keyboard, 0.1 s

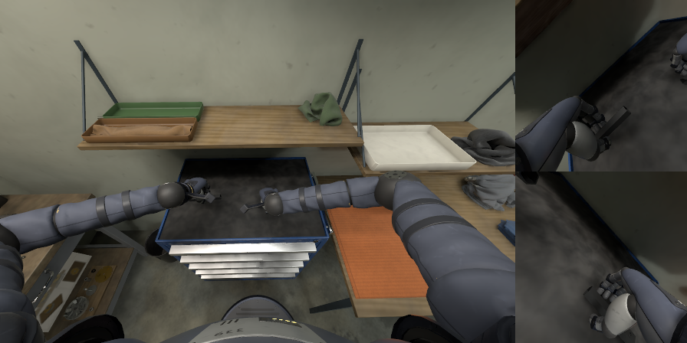R 36 672 389, 6 100 3, -18 -1 98, 36, tips 15 21 124, 21 72 125, 4 71 125, -13 72 122, -27 74 109. L -211 585 377, 1 100 7, -11 7 -99, 14, tips 15 -31 124, 22 -60 125, 4 -60 126, -12 -57 121, -28 -57 109. Base. Head 0 49. Camera 1647, 0 75 66, 100 0 0

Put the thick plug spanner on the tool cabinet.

R> r9 s1 L> x14
